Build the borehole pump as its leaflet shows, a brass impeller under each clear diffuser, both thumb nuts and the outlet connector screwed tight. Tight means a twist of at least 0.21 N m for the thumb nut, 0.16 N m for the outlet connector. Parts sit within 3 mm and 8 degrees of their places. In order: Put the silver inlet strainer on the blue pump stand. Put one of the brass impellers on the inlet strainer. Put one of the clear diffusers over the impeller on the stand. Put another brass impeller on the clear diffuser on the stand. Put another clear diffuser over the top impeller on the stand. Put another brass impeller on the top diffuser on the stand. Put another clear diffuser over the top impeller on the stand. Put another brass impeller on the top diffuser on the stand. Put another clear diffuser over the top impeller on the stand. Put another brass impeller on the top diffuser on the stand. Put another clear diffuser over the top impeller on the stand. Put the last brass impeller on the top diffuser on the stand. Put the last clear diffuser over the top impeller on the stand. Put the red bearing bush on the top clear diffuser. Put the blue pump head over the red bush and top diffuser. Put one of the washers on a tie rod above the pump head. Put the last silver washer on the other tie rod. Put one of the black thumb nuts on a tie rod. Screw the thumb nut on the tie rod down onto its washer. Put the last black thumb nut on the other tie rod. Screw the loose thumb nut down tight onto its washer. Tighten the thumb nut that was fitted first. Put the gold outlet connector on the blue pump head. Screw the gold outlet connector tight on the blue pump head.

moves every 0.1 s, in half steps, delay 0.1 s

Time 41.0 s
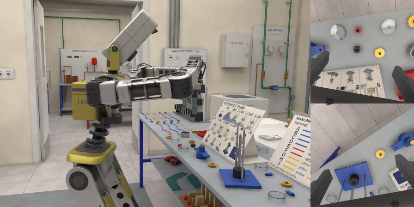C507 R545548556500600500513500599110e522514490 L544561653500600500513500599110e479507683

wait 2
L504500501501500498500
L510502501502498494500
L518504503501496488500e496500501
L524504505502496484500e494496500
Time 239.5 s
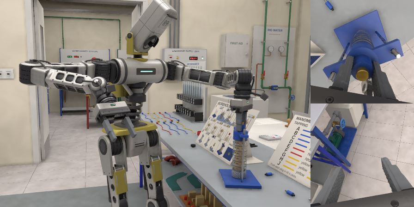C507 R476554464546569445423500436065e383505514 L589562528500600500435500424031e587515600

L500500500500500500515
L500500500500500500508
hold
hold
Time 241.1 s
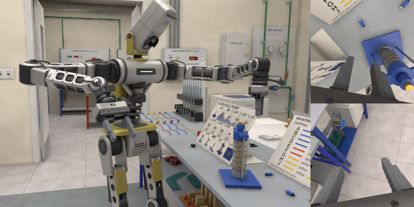C507 R476554464546569445423500436065e383505514 L618552549501600499447500415030e595509619

L567536578505472509500
L563536578505472509500
L556538583504472507500e506506542
L550538589503474505500e507502548
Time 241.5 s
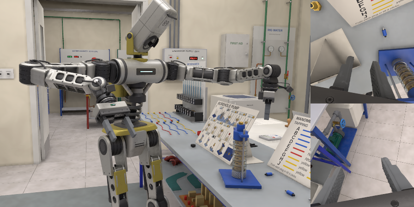C507 R476554464546569445423500436065e383505514 L632559567494600502467500405030e596512627

L543538593503476505500e501508555
L536536596501476506500
L525534597500480504500
L516534602502484504500
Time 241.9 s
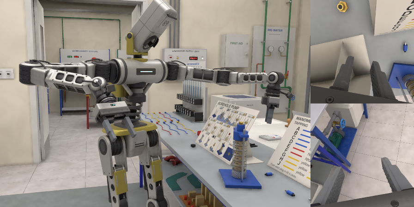C507 R476555464546570445423500436065e383505514 L641567587489599501485500401030e596514640

L507532602501486502500
L498532602500488500500
L495532604500490500500
L492532603500488500500
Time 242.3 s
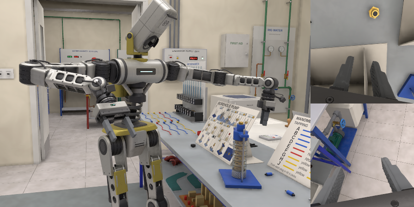C507 R476554464546569445423500436065e383505514 L642575610488599501495500400030e593514658

L492536603499486498500
L493540600501486497500
L497544598501484497500
L500548597500480496500
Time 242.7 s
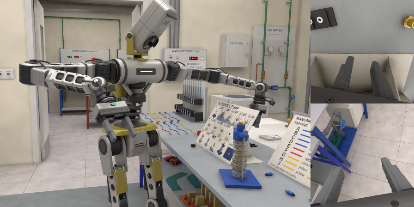C507 R476554464546569445423500436065e383505514 L641583632490599499506500400030e587511672

L505552597501474493500
L507556593503472492500
L509558588503470492500
L508556581503470492500
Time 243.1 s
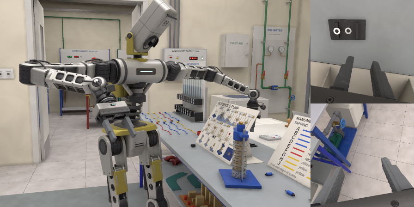C507 R476554464546569445423500436065e383505514 L642595653495600499525500403030e584509678

L508546568503476492500
L505530545502484495500
L503516523501492497500
L500506509
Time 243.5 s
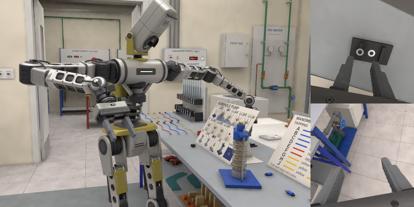C507 R476554464546569445423500436065e383505514 L643603665499600499540500408030e584510678

L501502502502500499500
L500500500
hold
hold
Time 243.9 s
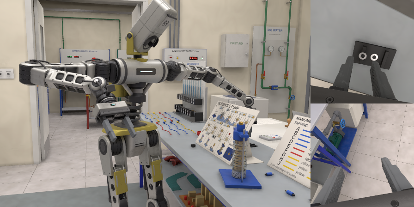C507 R476554464546569445423500436065e383505514 L643604666500600500541500409030e584510678

L500512500
L501526497
L501540497
L499542498
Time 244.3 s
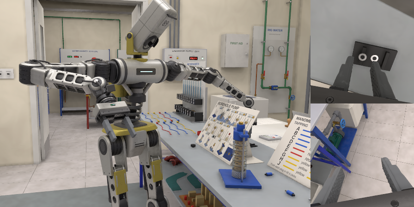C507 R476554464546569445423500436065e383505514 L643608666500600500541500409030e585513676

L497532499
L500516500
L501506502
hold
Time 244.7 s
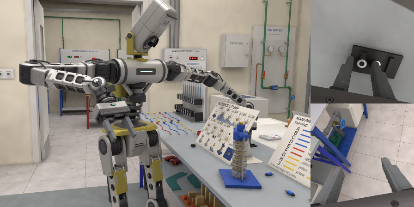C507 R476554464546569445423500436065e383505514 L643613666500600500541500409030e585516674

hold
L499500498500500500480
L500500500
hold
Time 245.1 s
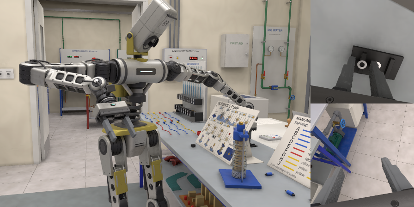C507 R476554464546569445423500436065e383505514 L643614666500600500541500409015e585516674

hold
L499500498500500500495
L500500500500500500504
hold
L500500500
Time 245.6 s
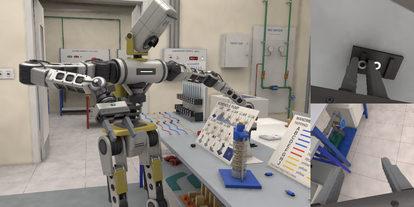C507 R476554464546569445423500436065e383505514 L643614666500600500541500409015e585516674

hold
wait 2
L500488500
L501472497
L502452490500502500500
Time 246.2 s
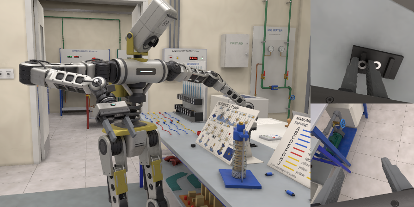C507 R476554464546569445423500436065e383505514 L643612666500600500541500409015e585514676

L501438479500506500500
L501428459499510498500
L501424436499514498500
L505426426502514499500
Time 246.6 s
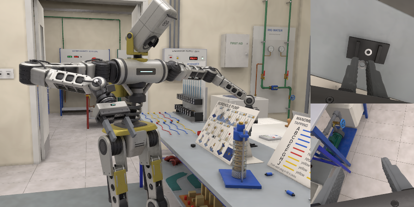C507 R476554464546569445423500436065e383505514 L643598659501600500535500406015e583507680

L505430423502508499500
L507436418501498497500
L508438415500488496500
L506442411500484496500
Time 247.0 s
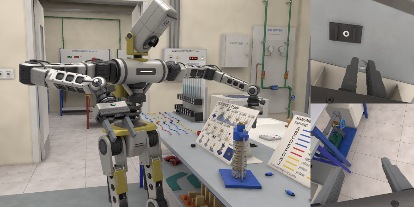C507 R476554464546569445423500436065e383505514 L645583641503600501533500406015e585508677

L503444413503484496500e523508466
L495442415e521506462
L487434417499502498500
L480434421500512500500
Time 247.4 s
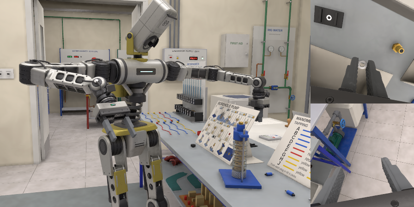C507 R476555464546570445423500436065e383505514 L644570623505600503541500409015e589509670

L476432422500518500500
L471434422500522500500
L468434424499524503500
L462440421499522503500
